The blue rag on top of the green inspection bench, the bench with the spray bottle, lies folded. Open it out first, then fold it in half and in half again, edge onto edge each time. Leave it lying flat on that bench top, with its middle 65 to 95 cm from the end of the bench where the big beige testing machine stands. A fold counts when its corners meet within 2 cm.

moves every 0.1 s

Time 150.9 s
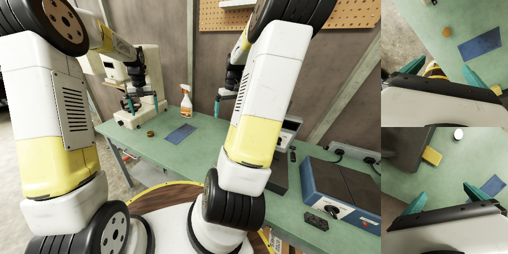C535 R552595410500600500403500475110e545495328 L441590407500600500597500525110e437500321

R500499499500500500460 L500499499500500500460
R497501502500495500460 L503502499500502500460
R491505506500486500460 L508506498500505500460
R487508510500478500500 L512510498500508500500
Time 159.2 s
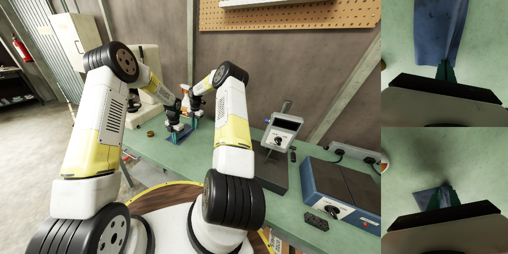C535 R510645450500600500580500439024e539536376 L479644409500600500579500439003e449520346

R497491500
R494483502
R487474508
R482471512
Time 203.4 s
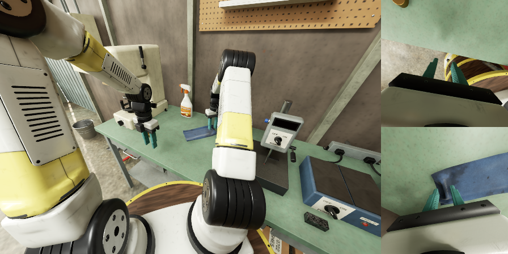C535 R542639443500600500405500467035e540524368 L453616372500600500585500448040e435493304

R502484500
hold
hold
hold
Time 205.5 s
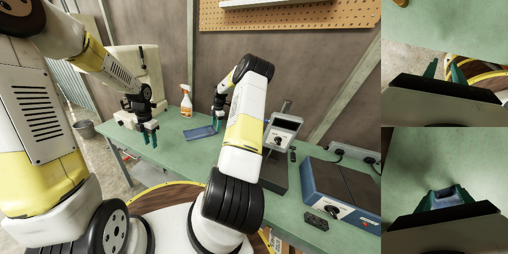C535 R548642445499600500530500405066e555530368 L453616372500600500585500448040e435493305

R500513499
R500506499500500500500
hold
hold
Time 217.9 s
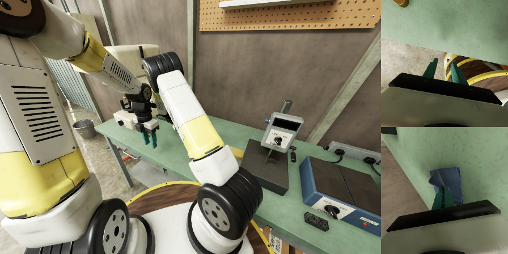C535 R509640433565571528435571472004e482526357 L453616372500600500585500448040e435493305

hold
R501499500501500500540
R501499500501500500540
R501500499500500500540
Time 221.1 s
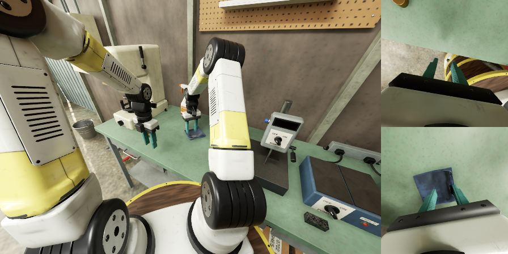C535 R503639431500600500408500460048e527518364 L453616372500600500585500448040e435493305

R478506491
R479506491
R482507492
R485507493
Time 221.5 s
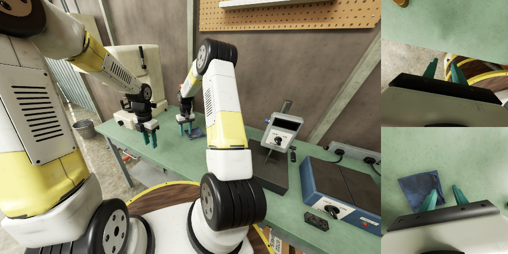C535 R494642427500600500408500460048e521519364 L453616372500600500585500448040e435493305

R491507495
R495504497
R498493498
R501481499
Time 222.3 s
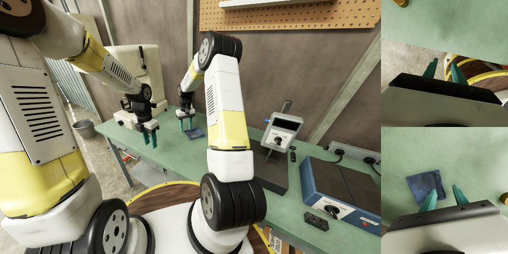C535 R495632427500600500408500460048e524514360 L453616372500600500585500448040e435493305

R507490501
R502497499
hold
hold
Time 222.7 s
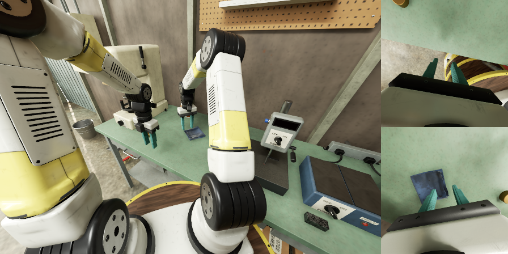C535 R497630428500600500408500460048e525513359 L453616372500600500585500448040e435493305

R512503495
R525507491
R532509489
R531511488
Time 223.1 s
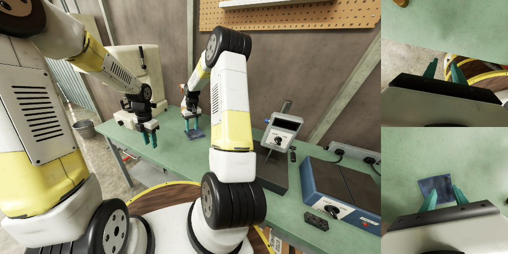C535 R506632425500600500408500460048e529512357 L453616372500600500585500448040e435493305

R518517489
R503523491
R494521492
R491516493
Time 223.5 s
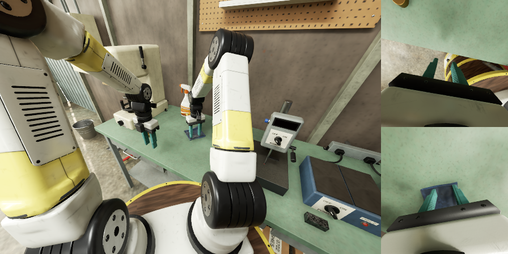C535 R509641421500600500408500460048e530513359 L453616372500600500585500448040e435493305

R494512496
R497509498
R499505499
R500501499
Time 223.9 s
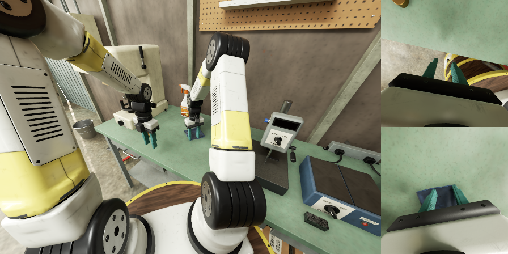C535 R508645421500600500408500460048e529515361 L453616372500600500585500448040e435493305

R500490499
R499478499
R495469503
R493466508 L500499498
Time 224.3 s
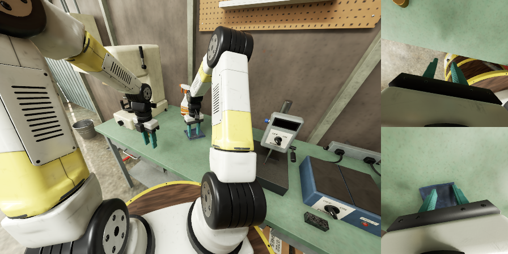C535 R507637421500600500408500460048e529511357 L453616372500600500585500448040e435493305

R493471508
R494477506
R497487503
hold
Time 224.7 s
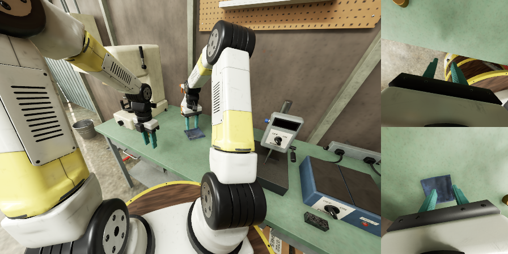C535 R505627424500600500408500460048e529509355 L453616372500600500585500448040e435493305

hold
hold
R497506510
R494512522
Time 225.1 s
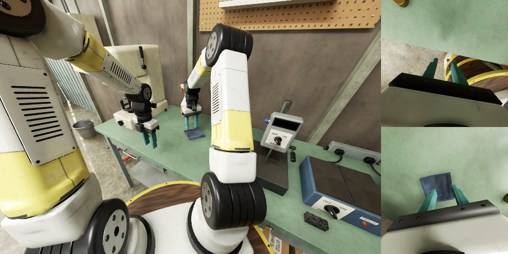C535 R504629428500600500408500460048e528511357 L453615372500600500585500448040e435493305

R492516528
R492517529
R493520523
R494523515
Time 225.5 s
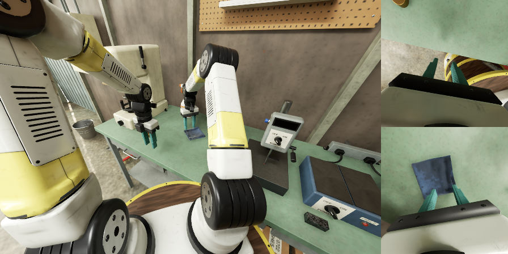C535 R501638439500600499408500460048e525522367 L453616372500600500585500448040e435493304

R495521507
R495517500
R497512498
R499508498
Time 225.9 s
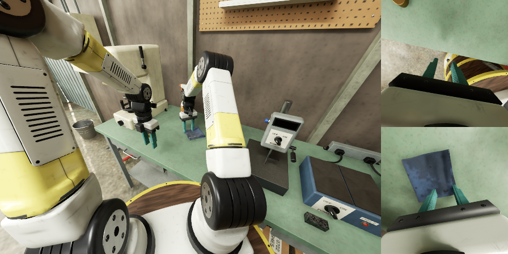C535 R499645440500600500408500460048e523527371 L453616371500600500585500448040e435493304

R500504498
R500501499
R500490499
R500480498
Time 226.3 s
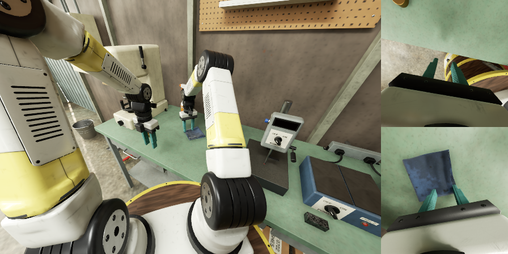C535 R499642440500600500408500460048e523526370 L453616372500600500585500448040e435493304

R500483498
hold
R500499500
hold
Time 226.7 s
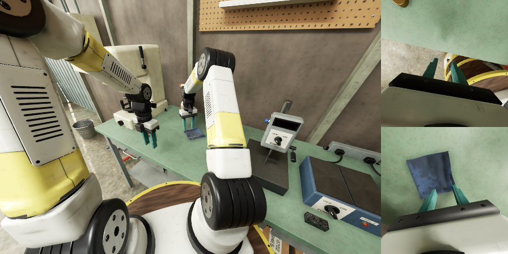C535 R499639440500600500408500460048e523524369 L453616372500600500585500448040e435493304

R500496498
R502482496e505494495
R504466494e508486489
R506457490
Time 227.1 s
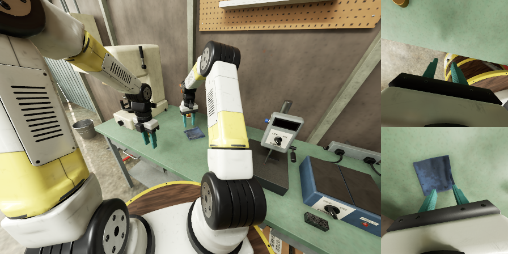C535 R500629438500600500408500460048e525520366 L453616371500600500585500448040e435493304

R507455486
R508459485
R508465486
R507472488
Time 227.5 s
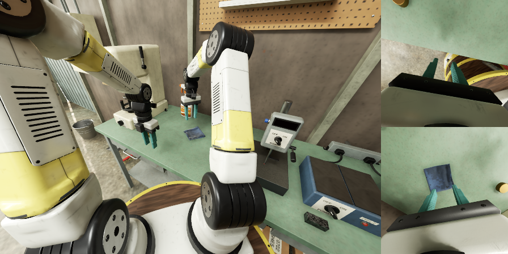C535 R504612433500600501408500460048e528510356 L453616372500600500585500448040e435493304

R505479491
R502489495
hold
R500499499
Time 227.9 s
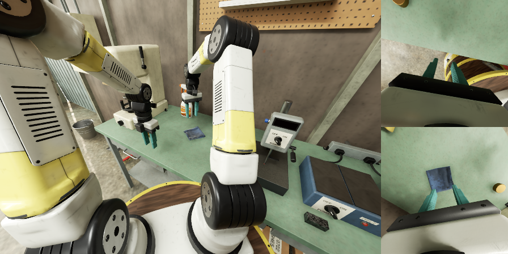C535 R504608431500600500408500460048e529507352 L453616372500600500585500448040e435493305

hold
hold
hold
hold
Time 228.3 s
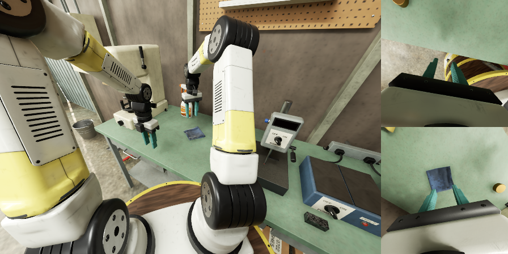C535 R504608431500600500408500460048e529507352 L453616372500600500585500448040e435493304

hold
hold
hold
hold
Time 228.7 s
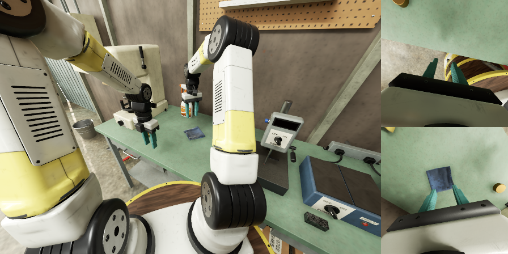C535 R504608431500600500408500460048e529507352 L453616372500600500585500448040e435493304

done
